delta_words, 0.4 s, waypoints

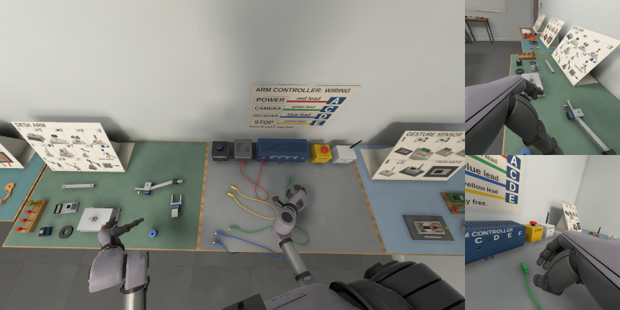R 308 798 177, 8 82 56, 88 -32 35, 17, tips 15 31 124, 22 64 125, 5 64 125, -11 40 66, -27 38 59. L -416 663 22, 11 79 60, 99 -15 2, 96, tips 15 12 123, 26 -105 124, 5 -106 125, -16 -106 122, -40 -102 103. Base. Head -18 65. Camera 1656, 0 91 42, 100 0 0

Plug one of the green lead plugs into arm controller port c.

R left 7 up 4 away 7 tipnear 2 ccw 23 tipright 14 open 4t500497501i500501500m500501500r500500499l500500500 L right 0t500500500 B500500500
